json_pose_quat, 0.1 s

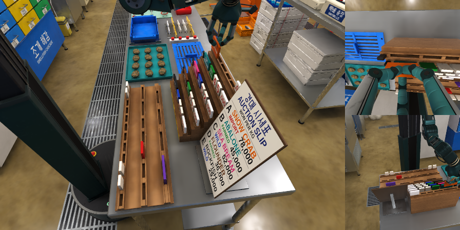R 598 -175 1060, -2 12 -99, -80 -60 -5, 3, tips 0 -7 150, 6 3 151, -13 8 152. Base. Camera 115 -682 1411, 31 58 -75, 87 -49 -3
{"arm": {"position": [0.598, -0.175, 1.060], "rotation": [0.048, -0.895, 0.443, 0.037], "gripper": 0.003, "thumb": [0.000, -0.007, 0.150], "index": [0.006, 0.003, 0.151], "middle": [-0.013, 0.008, 0.152]}, "base": [0.000, 0.000, 0.000]}

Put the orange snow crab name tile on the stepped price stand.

{"arm": {"position": [0.610, -0.181, 1.055], "rotation": [0.049, -0.895, 0.443, 0.032], "gripper": 0.006, "thumb": [0.000, 0.005, 0.142], "index": [-0.014, -0.008, 0.136], "middle": [0.011, -0.007, 0.136]}}
